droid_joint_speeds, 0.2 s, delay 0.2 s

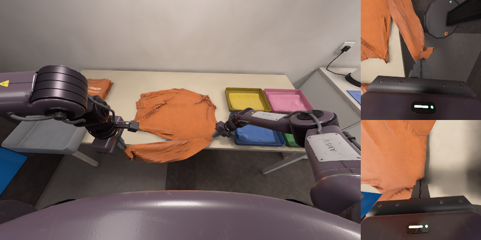R joints 67 33 -123 52 -25 32 -37, 535 -228 22, 3 47 -88, -30 -84 -45, 2. L joints 130 59 -123 142 -76 13 72, 315 214 348, 0 0 -100, -99 11 0, 3. Torso joints 890. Base. Head 0 55. Camera 126 0 792, 57 0 -82, 0 -100 0

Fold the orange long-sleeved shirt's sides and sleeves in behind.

[0.00, 0.00, 0.00, 0.00, 0.00, 0.00, 0.00, 1.00, 0.00, 0.01, 0.00, 0.00, -0.01, 0.01, 0.02, 1.00, 0.000, 0.000, 0.000, 0.00, 0.00, 0.00]
